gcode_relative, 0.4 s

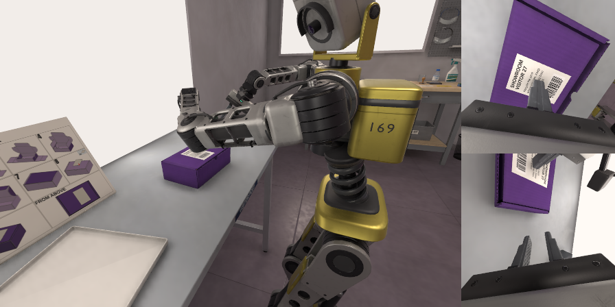R 472 -227 176, 58 23 -79, 73 30 62, 28. L 514 -45 95, -1 -5 -100, -99 -13 1, 0. Base. Camera 10 643 438, 42 -82 -40, -90 -44 -3

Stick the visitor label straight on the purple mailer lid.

T1 G91 G1 X5.3 Y-13.0 Z8.4 A-1.5 B4.8 C0.2 S33.3
T2 G91 G1 X-26.8 Y1.7 Z-14.8
